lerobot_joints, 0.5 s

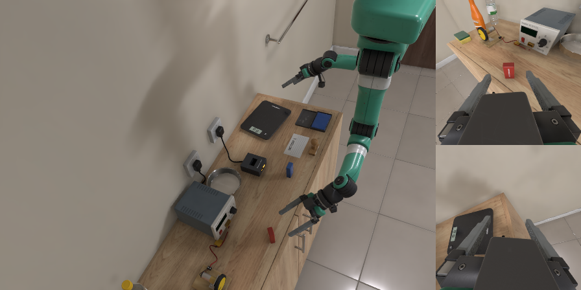R joints -13 2 92 0 -47 35, 444 -94 893, 71 17 -69, -19 -89 -42, 80. L joints 97 -8 93 53 -52 -69, 106 579 897, 56 65 -52, 76 -65 0, 80. Torso joints 384. Base. Camera -195 1094 2075, 47 -45 -76, -81 -56 -17
{"right_j1.pos": -13.3, "right_j2.pos": 1.7, "right_j3.pos": 92.1, "right_j4.pos": 0.0, "right_j5.pos": -47.1, "right_j6.pos": 34.9, "right_grip.pos": 100, "left_j1.pos": 97.4, "left_j2.pos": -7.8, "left_j3.pos": 93.4, "left_j4.pos": 53.2, "left_j5.pos": -52.4, "left_j6.pos": -69.0, "left_grip.pos": 100, "t1.pos": 383.6, "forward.pos": 0.0, "left.pos": 0.0, "turn_left.pos": 0.0}

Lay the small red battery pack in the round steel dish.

{"right_j1.pos": -13.3, "right_j2.pos": 1.7, "right_j3.pos": 92.0, "right_j4.pos": 0.2, "right_j5.pos": -47.1, "right_j6.pos": 34.8, "right_grip.pos": 100, "left_j1.pos": 88.6, "left_j2.pos": 0.9, "left_j3.pos": 78.0, "left_j4.pos": 49.1, "left_j5.pos": -42.8, "left_j6.pos": -65.5, "left_grip.pos": 74, "t1.pos": 383.5, "forward.pos": -0.1, "left.pos": -0.1, "turn_left.pos": 0.0}
